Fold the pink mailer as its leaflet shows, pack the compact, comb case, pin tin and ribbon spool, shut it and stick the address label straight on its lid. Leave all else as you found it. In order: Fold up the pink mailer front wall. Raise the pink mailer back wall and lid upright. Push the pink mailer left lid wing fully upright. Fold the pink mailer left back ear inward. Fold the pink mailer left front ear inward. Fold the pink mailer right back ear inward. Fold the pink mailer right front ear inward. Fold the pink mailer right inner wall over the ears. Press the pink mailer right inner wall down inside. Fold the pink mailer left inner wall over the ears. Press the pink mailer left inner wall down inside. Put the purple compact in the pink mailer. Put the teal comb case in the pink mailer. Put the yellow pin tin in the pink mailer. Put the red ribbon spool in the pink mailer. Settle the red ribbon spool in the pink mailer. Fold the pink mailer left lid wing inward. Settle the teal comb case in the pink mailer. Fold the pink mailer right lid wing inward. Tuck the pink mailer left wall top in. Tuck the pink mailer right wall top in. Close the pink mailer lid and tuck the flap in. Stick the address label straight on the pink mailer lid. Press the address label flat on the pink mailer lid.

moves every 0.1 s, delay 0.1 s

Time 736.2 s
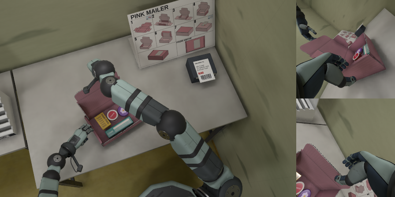C571 R448762363505600492446509583040t513513605i518565605m504566605r490566602e516712300 L432817316523590537453544423036t513485604i517437605m503436605r489436602e417747221

hold
L501499500
hold
hold
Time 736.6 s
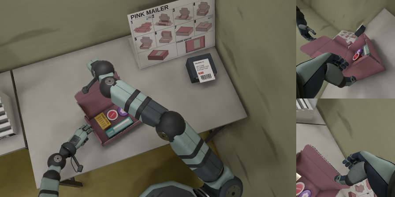C571 R448761363505600493446509584040t513513605i518565605m504566605r490566602e516712300 L433816316522590537453544423036t513485604i517437605m503436605r489436602e417747221

R503500499
hold
hold
hold
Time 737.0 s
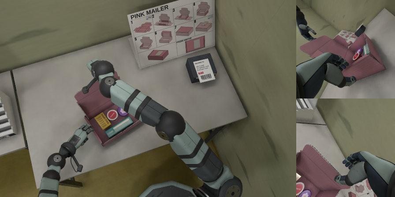C571 R449762363505600493446509583040t513513605i518565605m504566605r490566602e517711300 L433816316523590537453544423036t513485604i517437605m503436605r489436602e417747221

hold
R502500499 L501501499
L501504499
L501505499
L501506499
